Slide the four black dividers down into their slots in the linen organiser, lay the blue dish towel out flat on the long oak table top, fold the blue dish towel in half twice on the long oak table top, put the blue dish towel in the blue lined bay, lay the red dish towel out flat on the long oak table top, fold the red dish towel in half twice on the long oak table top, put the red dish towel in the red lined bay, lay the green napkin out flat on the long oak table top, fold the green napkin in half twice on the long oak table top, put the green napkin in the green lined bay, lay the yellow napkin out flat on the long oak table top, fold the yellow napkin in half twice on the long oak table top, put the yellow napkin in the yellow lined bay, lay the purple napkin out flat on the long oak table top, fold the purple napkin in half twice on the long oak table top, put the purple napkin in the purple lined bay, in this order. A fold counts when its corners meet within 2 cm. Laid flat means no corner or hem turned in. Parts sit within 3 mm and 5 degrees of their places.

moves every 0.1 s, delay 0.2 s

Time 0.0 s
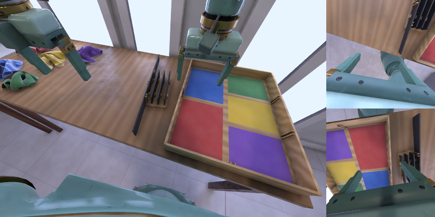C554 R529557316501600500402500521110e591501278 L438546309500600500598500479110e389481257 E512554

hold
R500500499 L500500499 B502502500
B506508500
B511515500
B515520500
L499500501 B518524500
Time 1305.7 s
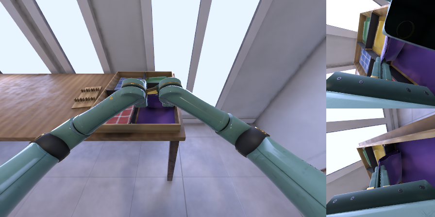C542 R506583369497560580496580440003e569574293 L479583368502560580505580440003e420575290 E500542

hold
hold
hold
hold
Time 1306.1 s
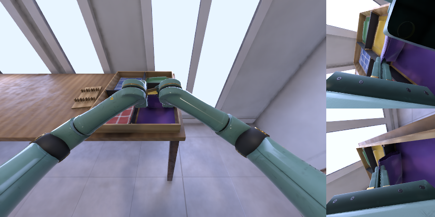C542 R506584369497560580496580440003e569574293 L479583369502560580505580440003e420576290 E500542

R500501498 L500501498
R500502497499500500500 L500502497499500500500
R501504495498500500500 L500504494498500500500
R501506492498500500500 L500506492498501500500
R501506490498500500500 L500506491498500500500
R500505489497500500500 L500505490497500500500
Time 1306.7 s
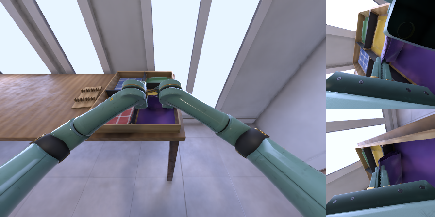C542 R506585368496561579496579439003e569575293 L479584367502561579505579439003e419576289 E500542

R501505489497500500500 L500505489497500500500
R500506489497500500500 L500506489497500500500
R501507489496500500500 L500507489496500500500
R500507489496500500500 L500507489496500500500
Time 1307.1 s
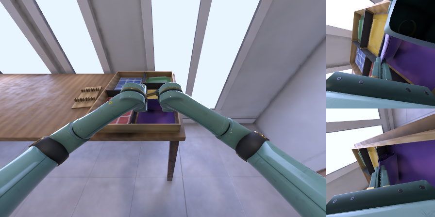C542 R506588364496564577496577436003e570578291 L479587363503564577505577436003e419578288 E500542

R500506490496500500500e502502499 L500507489496500500500
R500506489496500500500 L499506489496500500500
R501507489496500500500 L499507489496500500500
R500508489495500500500 L500507489496500500500
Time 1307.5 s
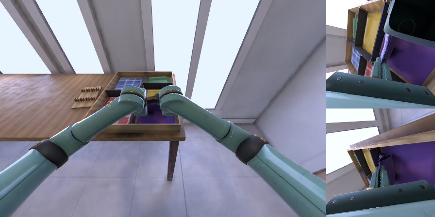C542 R507591359496568573496573432003e570579290 L479590359503568574505573432003e418580287 E500542

R500508490495500499500 L500507490495500501500
R500508490495500499500 L500508491494501500500
R500508490494500500500 L500509491494501500500
R500508490494500500500 L500509490494500500500
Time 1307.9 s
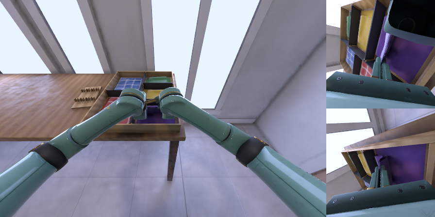C542 R506594355496572569497569427003e570581289 L479594354503572569504569428003e418581285 E500542

R500509491494499500500 L500509490494500500500
R500509492495499500500 L500508491495500500500
R501506494496500500500 L500506494496500500500
R501503496 L500503496497500500500
